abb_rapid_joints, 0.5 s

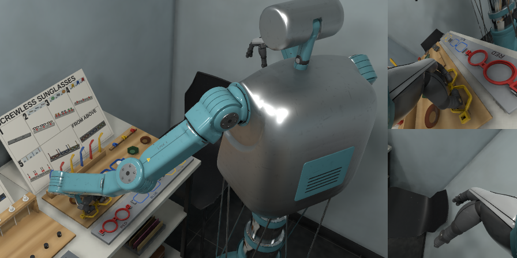R joints 35 10 -12 119 9 -112 16, 485 -201 309, 0 0 -100, 100 0 0, 96, tips 15 -12 123, 21 106 124, 4 106 125. L joints 5 48 10 43 87 -84 -113, 271 542 14, -5 -5 -100, -46 89 -2, 14, tips 17 -26 106, 17 -67 108, 6 -44 74. Torso joints 425. Base. Camera -757 772 1264, 66 -38 -65, -45 -89 7
T_ROB_R: MoveAbsJ [34.7,9.8,-11.6,119.2,9.1,-111.7,16.0], vmax, fine, tool0;
T_ROB_R: g_MoveTo 96.0;
T_ROB_R: Set_thumb [15.0,-11.9,123.1];
T_ROB_R: Set_index [21.2,105.6,124.3];
T_ROB_R: Set_middle [4.0,106.1,125.3];
T_ROB_L: MoveAbsJ [5.2,47.6,10.3,43.0,87.0,-84.2,-112.7], vmax, fine, tool0;
T_ROB_L: g_MoveTo 13.9;
T_ROB_L: Set_thumb [16.9,-26.3,106.4];
T_ROB_L: Set_index [17.3,-66.6,107.5];
T_ROB_L: Set_middle [6.2,-43.7,73.8];
Set_torso [425.1];
Set_base [0.0,0.0,0.0];

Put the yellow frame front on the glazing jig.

T_ROB_L: MoveAbsJ [5.4,47.6,10.2,42.8,87.0,-84.2,-112.7], vmax, fine, tool0;
T_ROB_L: g_MoveTo 0.0;
T_ROB_L: Set_thumb [17.5,-33.9,103.7];
T_ROB_L: Set_index [19.0,-56.9,104.2];
T_ROB_L: Set_middle [6.2,-43.7,71.4];
